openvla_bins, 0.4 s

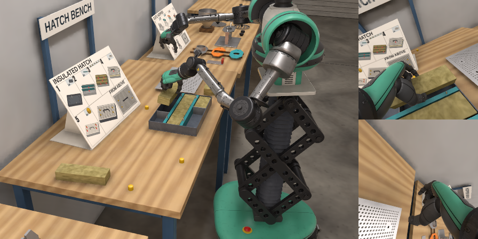R -54 -380 2137, 14 65 75, -83 -33 44, 44, tips 15 6 125, 15 87 125, 6 44 74, -10 40 66, -22 39 59. L -39 -133 1764, -6 66 75, 95 27 -16, 32, tips 15 -14 124, 15 -78 126, 6 -45 63, -10 -42 56, -22 -42 51. Base. Camera 831, 1 -88 -48

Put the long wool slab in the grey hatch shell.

128 128 128 128 128 128 118 128 128 128 128 128 128 128 128 128 128 128 128 128 128 128 127 134 131 129 128 129 45 128 128 128 128 128 128 128 128 128 128 128 128 128 128 128 128 128 128
